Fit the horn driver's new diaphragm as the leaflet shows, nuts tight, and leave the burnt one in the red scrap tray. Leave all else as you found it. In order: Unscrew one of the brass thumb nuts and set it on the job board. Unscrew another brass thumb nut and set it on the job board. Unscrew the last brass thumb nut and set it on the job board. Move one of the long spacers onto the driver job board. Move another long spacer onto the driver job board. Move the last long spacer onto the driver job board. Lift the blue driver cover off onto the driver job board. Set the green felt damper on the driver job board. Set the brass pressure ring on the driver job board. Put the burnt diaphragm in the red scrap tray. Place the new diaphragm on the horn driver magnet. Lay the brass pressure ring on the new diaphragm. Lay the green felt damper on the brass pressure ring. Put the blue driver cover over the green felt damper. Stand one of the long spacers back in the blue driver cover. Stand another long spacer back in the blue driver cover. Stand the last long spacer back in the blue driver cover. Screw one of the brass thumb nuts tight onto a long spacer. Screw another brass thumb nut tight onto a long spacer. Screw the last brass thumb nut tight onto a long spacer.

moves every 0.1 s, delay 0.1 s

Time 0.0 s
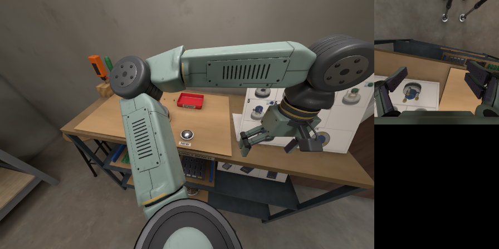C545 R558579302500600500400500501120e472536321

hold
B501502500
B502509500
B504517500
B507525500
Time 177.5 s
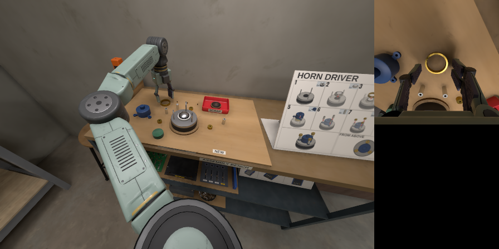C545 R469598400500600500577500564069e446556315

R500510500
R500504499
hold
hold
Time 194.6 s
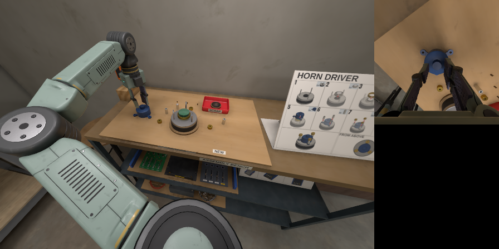C545 R444589377500600500566500575034e428550290

R500505499
hold
hold
R500500500500500500478
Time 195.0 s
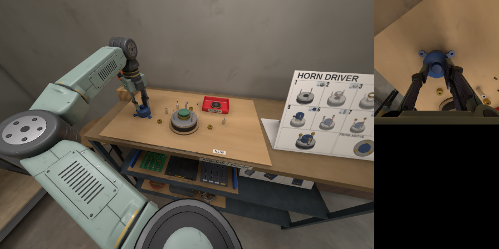C545 R444592377500600500566500575034e427551290

hold
hold
hold
hold
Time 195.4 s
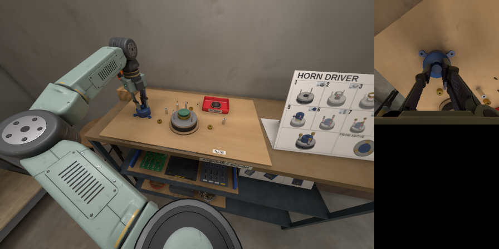C545 R444592377500600500566500575023e427551290

hold
hold
hold
hold
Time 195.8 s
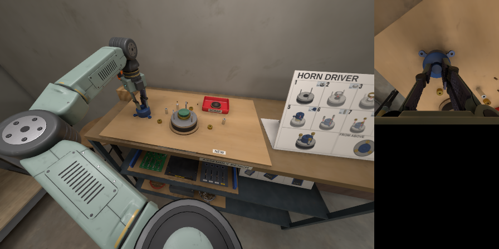C545 R444592377500600500566500575022e427551290

hold
R501489500
R502478499
R505469498
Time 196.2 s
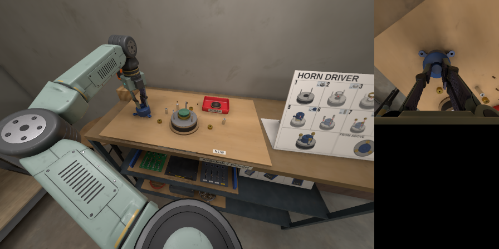C545 R445589376500600500566500575022e428551290

R509466497
R515467495
R520470493
R525474490
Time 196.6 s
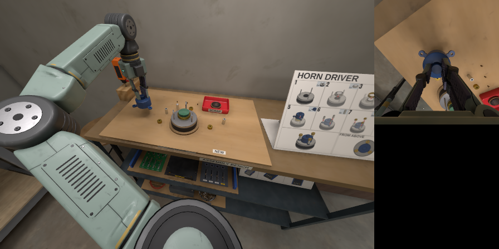C545 R451573374500600500566500575022e432542291

R530478489
R536483487
R542485485e506491502
R546489483
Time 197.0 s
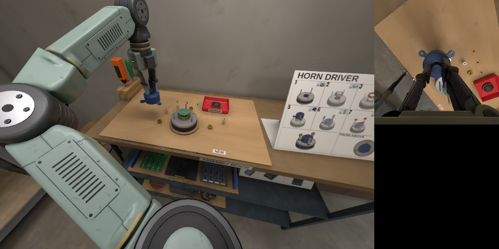C545 R466565369500600500566500576022e435537290

R549493482
R550496482
R547499483
R541502485
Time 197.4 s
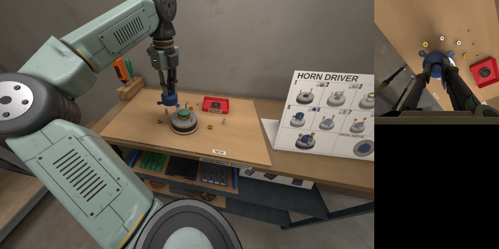C545 R487564361499600500566500576022e438533291

R532504488
R520506493
R509506497
R503504499
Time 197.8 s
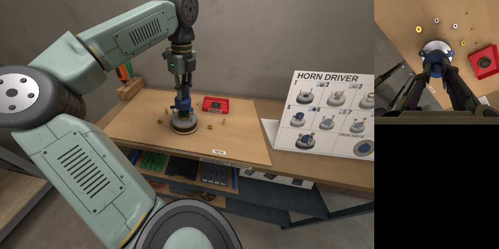C545 R497566357500600500566500575022e440532293

R501501500
hold
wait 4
R499500500500501500500
R499500499
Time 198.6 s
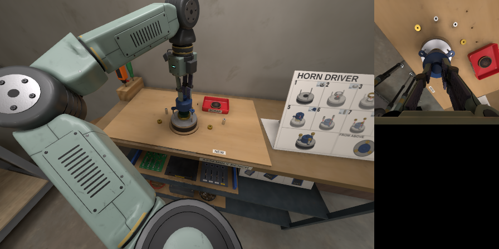C545 R497567357500600500566500575022e440532293

R499502499
R500504500
R500505500
R500505500
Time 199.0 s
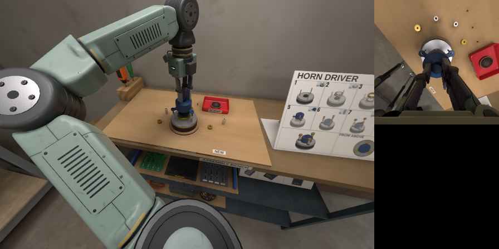C545 R497568357500600500566500575022e439533293

R499505500
R499506500
R500506500
R500505500
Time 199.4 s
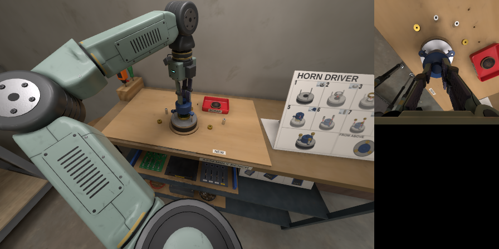C545 R497571357500600500566500575022e438534293

R500505500
R500505500
R500505500
R500505500
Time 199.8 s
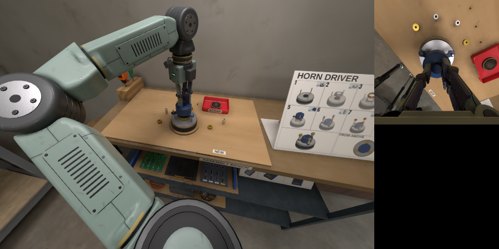C545 R497573357500600500566500575022e438535293

R500505500
R500505500
R500505500
R500505500
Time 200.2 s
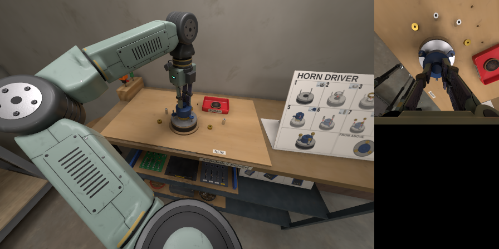C545 R497576357500600500566500575022e437535293

R500505500
R500504500
R500505500
R500505499
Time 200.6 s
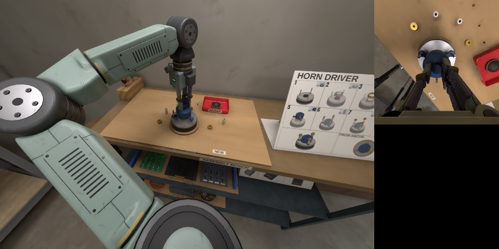C545 R497578357500600500566500575022e437536293

R500505499
R500505500
R500505500
R500505500
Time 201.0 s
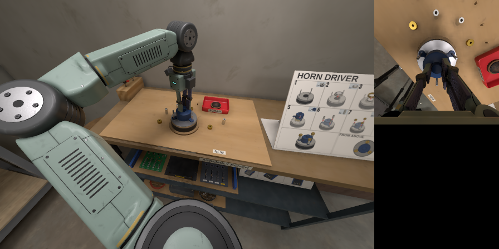C545 R497580357500600500566500575022e436537293

R500504500
hold
hold
R500500500
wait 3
R500500500500500500514
R500500500500500500512
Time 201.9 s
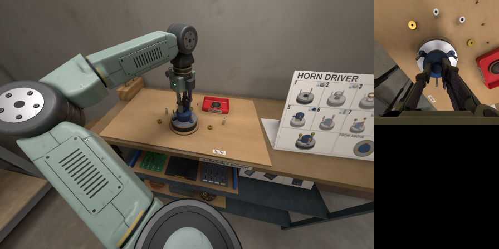C545 R497581357500600500566500575023e436538293

hold
hold
R500497500
R501489500
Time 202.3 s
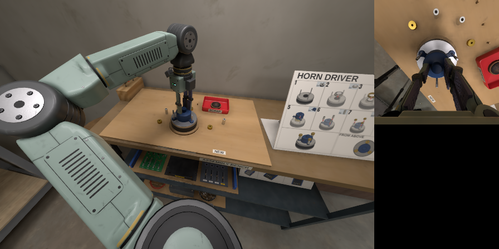C545 R497581357500600500566500575034e436537293

R505484500500501500500
R515485499500503500500e508502513
R527489499500505501496e513507522
R541496499500509501500e520503526
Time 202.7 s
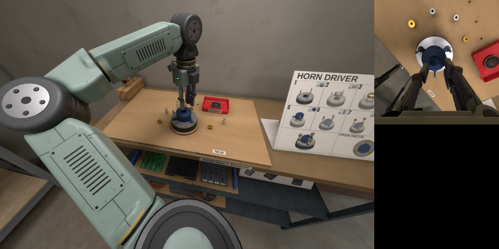C545 R503575357500600500569500572034e440538298

R550500499500513500494
R554502498500515500500
R551505499500515500500
R550508499500514499500
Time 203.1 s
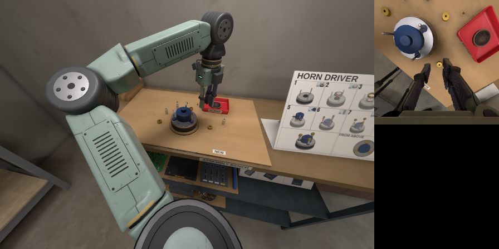C545 R526575357499600500583501556028e453537310

R544512498500513499497
R536517498500512500500
R527520500500509500500
R519523500500507499500
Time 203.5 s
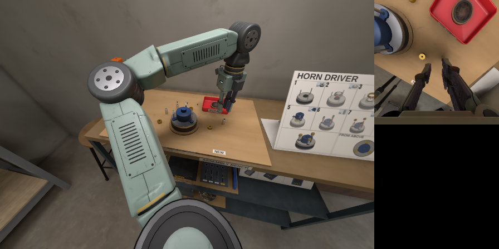C545 R542582356499600500591501540025e463539318

R512523500500505499500
R505519499
R501512500500500499503
hold
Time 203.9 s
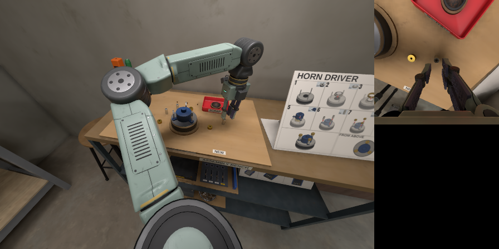C545 R545590356499600499593501536025e464542320

R500501500500500500500
hold
R500500500501500500503
R500500500500500500503
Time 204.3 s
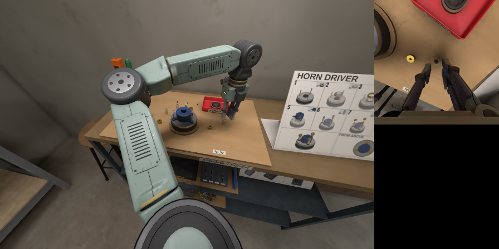C545 R545591356500600500593500536025e464543320

R500499500500500500503
R500500500500500500495
hold
hold
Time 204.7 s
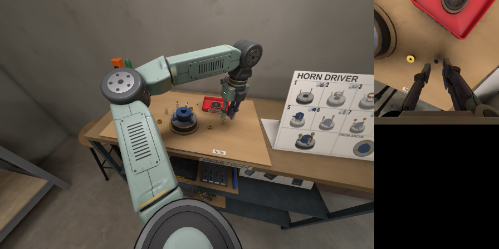C545 R545591356500600500593500536023e464543320

hold
R500510501e498508503
R499519502
R500518501
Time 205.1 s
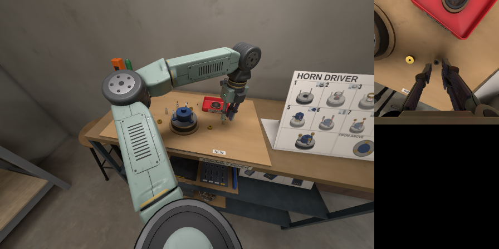C545 R545595356500600500593501536023e463545321

R500511500
R500505500
hold
R500500500
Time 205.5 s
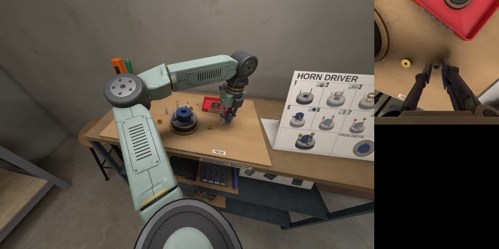C545 R545598357499600500593501536023e463547322

R500500500500500499485
R500500500
hold
hold
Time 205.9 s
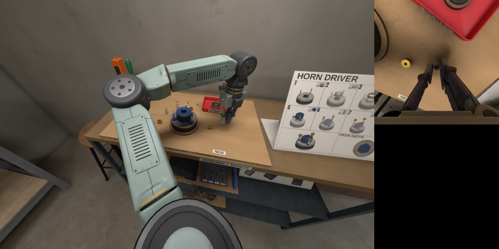C545 R545598357500600500593500536014e462547322

hold
hold
hold
hold
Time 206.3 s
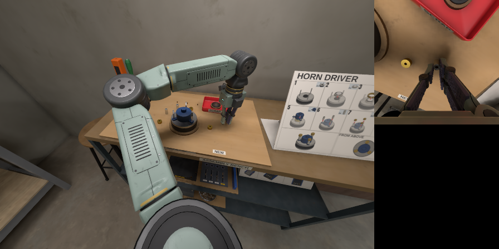C545 R545598357500600500593500536013e462547322

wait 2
R499489500
R498477500
R495468499
R492464498
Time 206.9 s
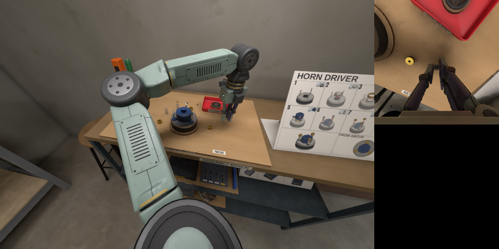C545 R544589356501600500593499537013e462543320

R488466497500500501500
R483469497
R478474496
R475480494
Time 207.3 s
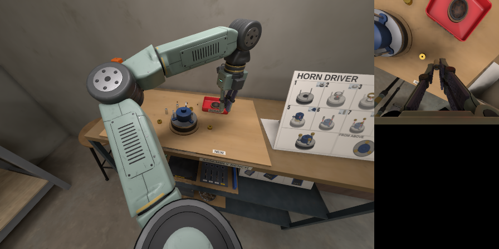C545 R537576355500600500593500536013e459537315

R470485493
R465488493e477502484
R460492492e473505481
R459496492e472506479
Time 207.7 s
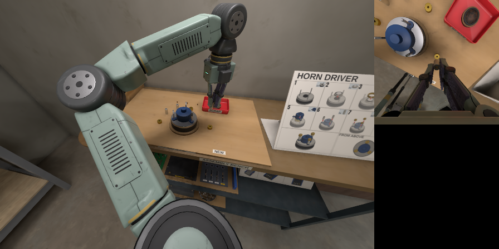C545 R522570352500600500593500537013e448537307

R461499492e474508480
R466502493500499501500
R478505495
R489507497
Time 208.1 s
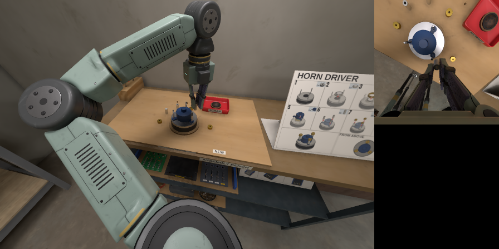C545 R508570349500600501593500537013e440540300

R496505499
R499502500
hold
hold
hold
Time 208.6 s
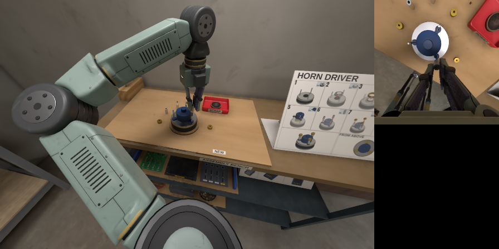C545 R507572348499600501593500537013e438541298

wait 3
R500501500
R501503500
R500504500
R500505500
R500506500
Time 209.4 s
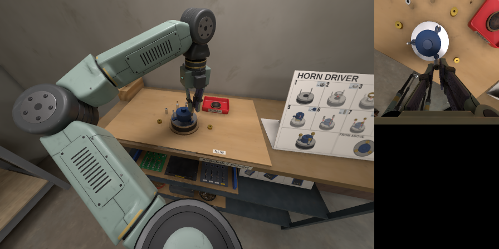C545 R507574348499600500593500537013e438542298

R500506500
R500505500
R500505500
R500505501
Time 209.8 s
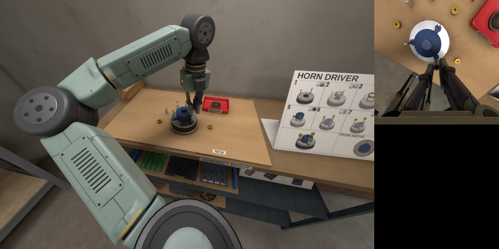C545 R507576348499600500593500537013e437543299

R500505501
R500505500
R500506500
R500506500
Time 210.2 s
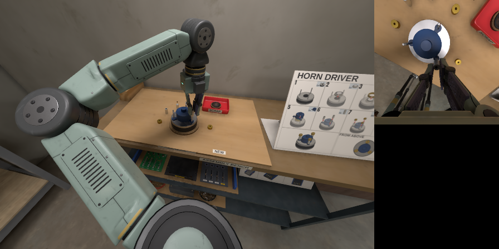C545 R507578348499600501593500537013e436544299

R500505500
R500505500
R500505500
R500505500
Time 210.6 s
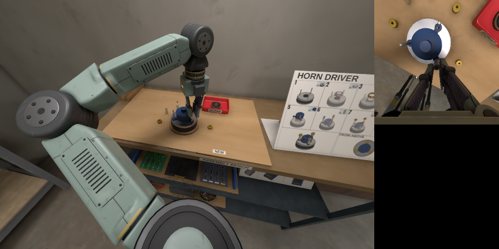C545 R507581348499600500593500537013e436545299

R500505500
R500505500
R500505500
R500505500
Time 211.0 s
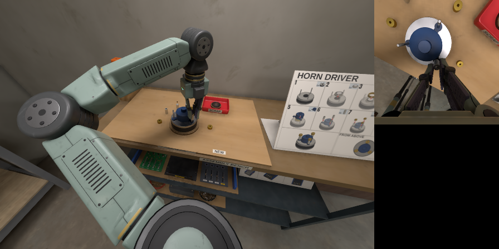C545 R507583348499600500593500537013e435546299

R500505500
R500505500
R500504500
hold
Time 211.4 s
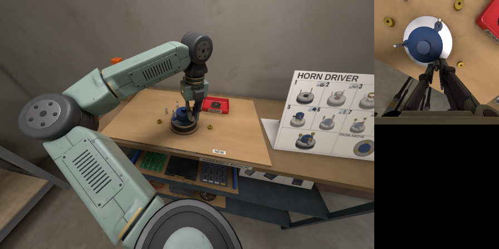C545 R507585348499600500593500537013e435547299

hold
R500501500500500500515
R500501500500500500510
hold
hold
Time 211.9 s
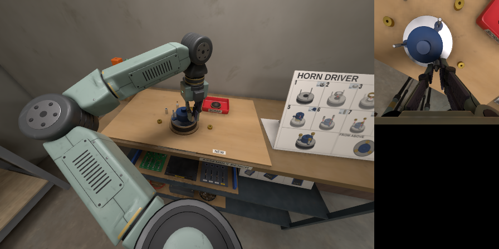C545 R507585348499600501593500537019e435547299

R500498500
R500488500
R500479500
R498478502500501500500
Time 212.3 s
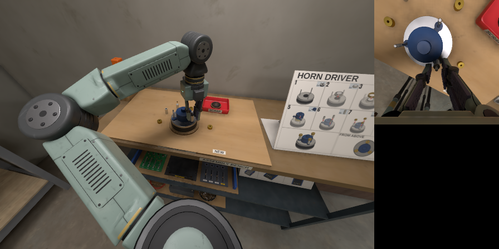C545 R507582348499600500593500537023e436545298

R493482506500503500500
R482488516499511500500
R469492526499520500500e497502498
R460496533500529500500e496504498
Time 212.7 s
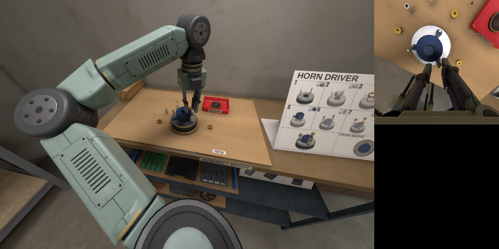C545 R501575353500600500597500526023e436544298

R456499536500535500500e497500496
R458502535500536500500e499503500
R462505531501533500500e500503502
R470513525501528500500e499502500
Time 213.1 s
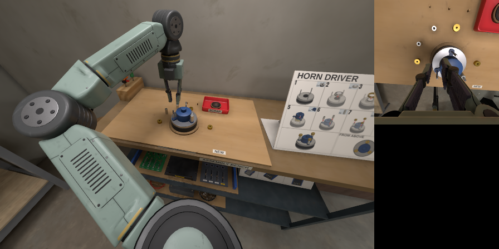C545 R483575368501600499597499476023e435546298

R476520520501525501500
R484527513501522501500
R490532509501518501500
R496525504501510500500e495507498
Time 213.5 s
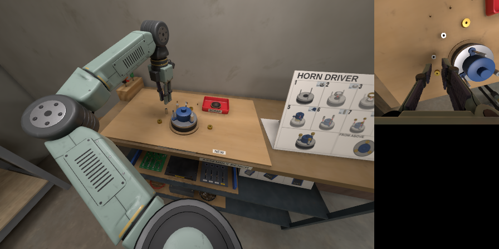C545 R474584375500600499582499443023e434551299

R499516501500504500500e498495495
R500508500e499494495
hold
hold
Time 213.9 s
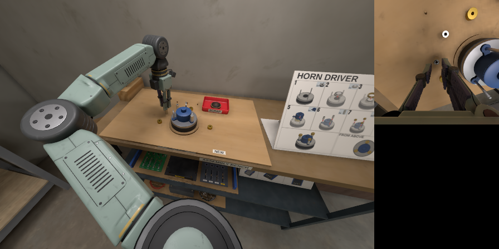C545 R473591376500600499578500438023e433550298

hold
hold
hold
R500510499
R500519499501500500500
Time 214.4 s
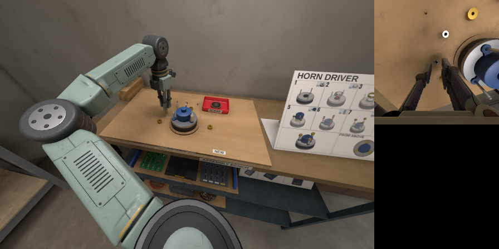C545 R473592376500600499579500438023e433551298

R500518500
R500511500
R500506500
hold
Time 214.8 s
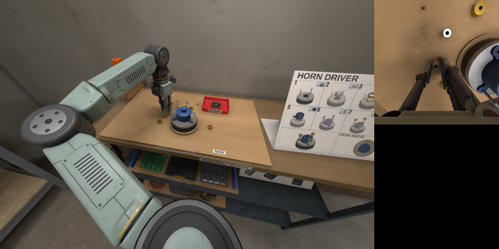C545 R473598376500600500578500438023e431553297

hold
R500499499500500500485
hold
R500500500
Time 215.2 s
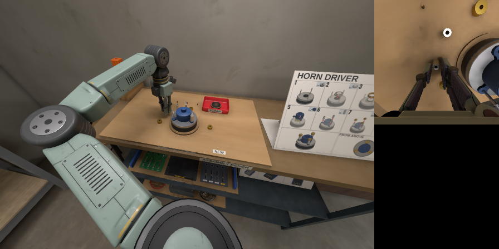C545 R473598376500600500578500438016e431553297

hold
hold
hold
hold
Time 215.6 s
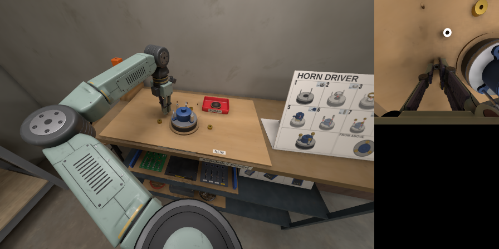C545 R473598376500600500579500438014e431553297

hold
hold
hold
R500489500500503500500
R500477499500507500500
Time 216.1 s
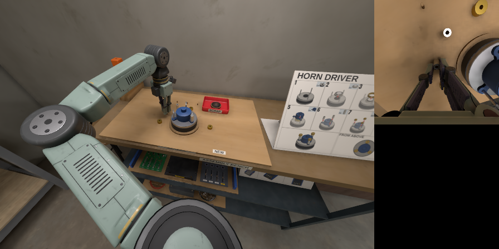C545 R473596376500600500577500437013e431553297

R501466497500517500500
R503462494500527500500
R505463491500530500500
R507467488499529500500
